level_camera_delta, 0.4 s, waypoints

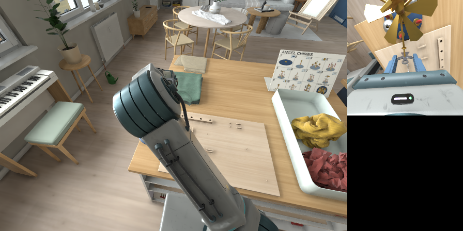R -33 580 512, 0 100 0, 44 0 90, 43. Base. Head 10 48. Camera 783, 0 74 67, 100 0 0

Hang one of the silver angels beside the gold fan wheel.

R494500503500500500490 B500500500
